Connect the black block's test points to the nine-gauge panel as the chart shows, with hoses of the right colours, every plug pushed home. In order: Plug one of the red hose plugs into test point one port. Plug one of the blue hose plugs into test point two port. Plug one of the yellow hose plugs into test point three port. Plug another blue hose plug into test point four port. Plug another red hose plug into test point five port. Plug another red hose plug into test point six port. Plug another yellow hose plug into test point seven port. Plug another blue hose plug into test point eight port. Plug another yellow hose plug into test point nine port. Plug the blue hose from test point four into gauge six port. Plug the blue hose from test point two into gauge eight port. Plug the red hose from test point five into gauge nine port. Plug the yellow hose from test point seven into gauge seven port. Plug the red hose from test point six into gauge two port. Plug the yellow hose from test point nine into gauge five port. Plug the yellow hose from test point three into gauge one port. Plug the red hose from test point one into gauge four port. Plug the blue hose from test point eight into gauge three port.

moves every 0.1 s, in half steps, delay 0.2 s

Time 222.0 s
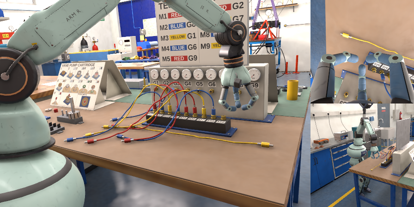C515 R566566454515599499426512566020t500482632i515509632m484509633e486461429

R517538488474486479500
R518542491475486482500
R520544490484490488500
R521544488492496494500
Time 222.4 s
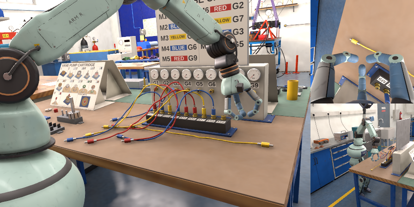C515 R570573451530594483422534553020t500482632i515509632m484509633e487465434

R513528491
R504510495499500497500
hold
hold
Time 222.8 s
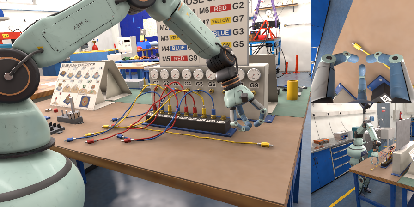C515 R574580449534591478422540548020t500482632i515509632m484509633e489470435

R512516492500498500500
R526534486500496500500
R530542483500496500500
R525540485500494500500
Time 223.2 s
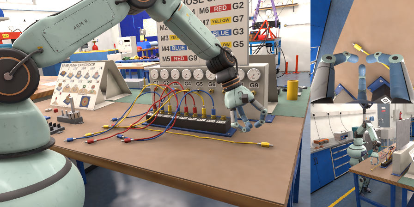C515 R575583448535591478422541547020t500482632i515509632m484509633e491473434

R516534490
R509528495
R505526498
R501526498
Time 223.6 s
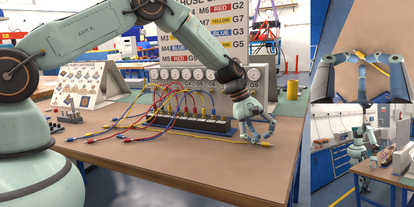C515 R580591445535591479421541545020t500482632i515509632m484509633e495480434

R500516500
hold
Rt500501502
Rt500501503
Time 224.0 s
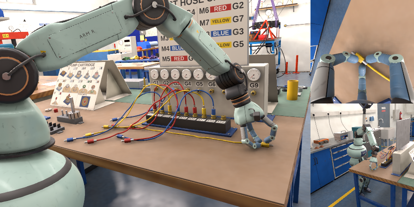C515 R581594445536591479421541545020t500481631i515509632m484509633e496481434

Rt500503502i496497500m505498499
Rm505498500
Rm505498500
Ri496498500m504497500
Ri496498501m504497500
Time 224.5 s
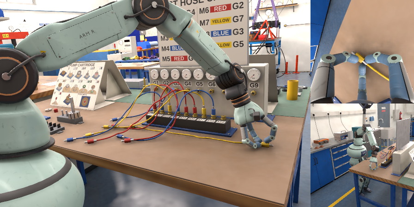C515 R581593445536591479421542545015t500482631i512507632m488507633e496481434

Ri496498500m505497499
Rt500500501i498499498m503499498
Rt500503499i494497495m506497495
Rt500505497i491496492m509495492
Rt500506498i491495493
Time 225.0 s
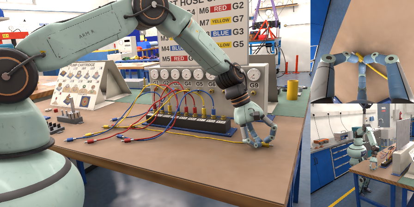C515 R581593445536591479421542545012t500481631i511506633m490505634e495481434

hold
hold
hold
hold
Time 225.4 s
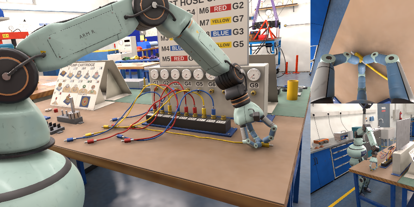C515 R580594445536591479421541545009t500485628i511504632m490504632e496481434

hold
R500496500
R500484500
R502468501
R500460500
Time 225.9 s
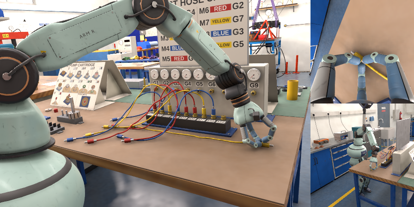C515 R581592445536591479421541545007t500486629i511504632m490503632e495480434

R498458499
R499460497
R501474498
R500492500
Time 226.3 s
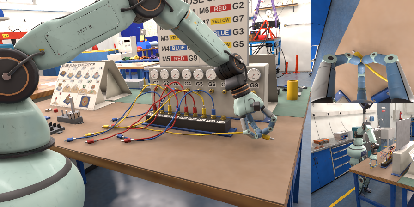C515 R580584445536591479421541545007t500486629i510503632m490503632e493474433

hold
Ri491498494
R500498500
R499478502504502502500
R498454504506504505500
R498438504513508510500
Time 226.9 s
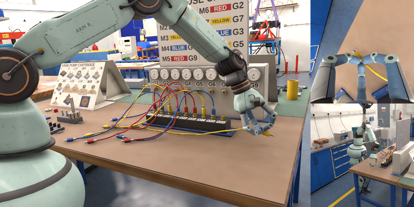C515 R580582445535591480421541545007t500486629i510503632m490503632e492473432

R497438507521514516500
R495440511524516520500
R495444515525516523500t500501499m509498494
R494450517527516522500
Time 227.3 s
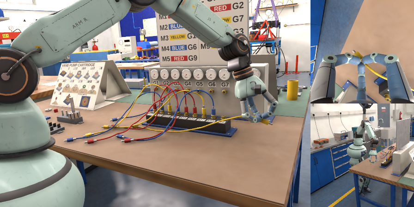C515 R579569446526596488422528556007t500486629i510503632m490503632e491467428

R491454520527516522500
R490458522526514521500
R489462524526514521500
R487466527527516522500
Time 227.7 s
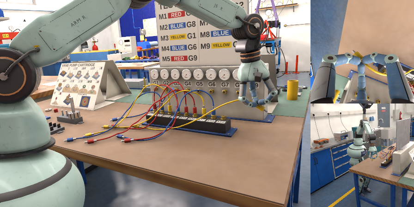C515 R577559451510599505426505568007t500487628i510503632m490503632e492467424

R487468529527518522500
R486474531527516523500
R483480532527516523500
R480488535526516521500
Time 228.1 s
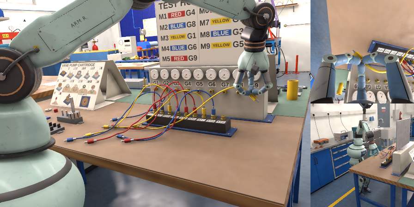C515 R574551458497597524436480574007t500487628i510503632m490503632e495469421

R477494536526516521500
R476504537527516522500
R478512538527516522500
R478520538526516521500
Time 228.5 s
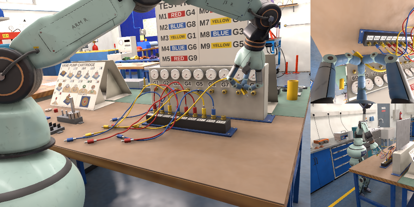C515 R569548466487590542450457575007t500487628i510503632m490503632e496471420

R476524537526516521500
R476530537526516521500
R481536537525514518500
R485542533523514517500
